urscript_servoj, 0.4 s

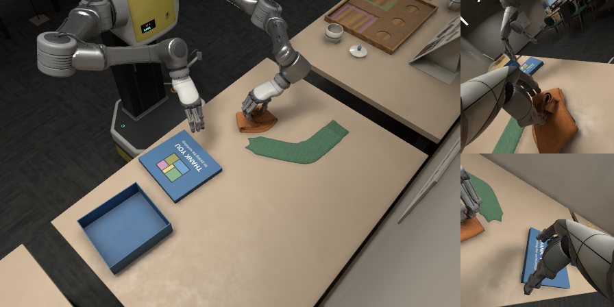R joints 101 71 -102 136 59 -79 115, 582 -223 127, 0 0 -100, 92 -39 0, 104, tips 9 -10 133, 25 108 136, 7 112 136, -12 113 132. L joints 74 27 -47 64 112 -82 -64, 689 -16 61, -8 -19 -98, 36 91 -20, 48, tips 13 -19 134, 25 -83 135, 6 -83 135, -11 -83 132. Torso joints 565. Base. Camera 1262 -788 1144, -38 43 -82, 73 68 1
servoj([1.7708, 1.2426, -1.7723, 2.3812, 1.0283, -1.3849, 2.0096]) # right
rq_move(0) # right
set_thumb([0.009, -0.010, 0.133]) # right
set_index([0.025, 0.108, 0.136]) # right
set_middle([0.007, 0.112, 0.136]) # right
set_ring([-0.012, 0.113, 0.132]) # right
servoj([1.2865, 0.4647, -0.8282, 1.1242, 1.9583, -1.4381, -1.1103]) # left
rq_move(137) # left
set_thumb([0.013, -0.019, 0.134]) # left
set_index([0.025, -0.083, 0.135]) # left
set_middle([0.006, -0.083, 0.135]) # left
set_ring([-0.011, -0.083, 0.132]) # left
set_torso([0.565])
set_base([0.000, 0.000, 0.0000])

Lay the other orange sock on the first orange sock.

set_index([0.025, 0.112, 0.135]) # right
set_middle([0.007, 0.112, 0.135]) # right
set_ring([-0.012, 0.112, 0.132]) # right
servoj([1.2525, 0.4565, -0.7664, 1.0679, 2.0156, -1.4542, -1.1765]) # left
set_middle([0.007, -0.083, 0.135]) # left
set_ring([-0.011, -0.083, 0.131]) # left
set_base([0.000, 0.000, 0.0001])
